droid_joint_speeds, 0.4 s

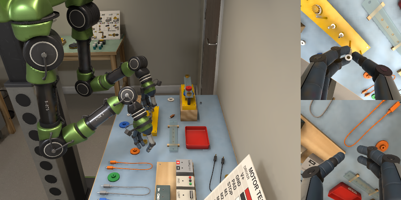R joints -24 -15 134 -36 -97 -128, 373 -163 116, 0 -1 -100, -77 64 -1, 24, tips 0 -21 146, 12 20 146, -12 20 146. L joints -13 -14 137 21 -89 149, 376 116 134, 2 3 -100, 64 -77 -1, 0, tips 0 9 145, 12 -10 147, -12 -7 146. Torso joints 596. Base. Camera 499 -1005 851, -9 85 -51, 100 7 -5

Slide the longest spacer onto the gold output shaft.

[0.00, 0.00, 0.00, 0.00, 0.00, 0.00, 0.81, 0.000, 0.000, 0.000, 0.000, 0.000, 0.000, 0.000, 0.000, 0.000, -0.07, -0.01, -0.01, -0.10, 0.02, 0.02, 1.00, 0.000, 0.000, 0.000, 0.000, 0.000, 0.000, 0.000, 0.000, 0.000, 0.000, 0.000, 0.000, 0.000]
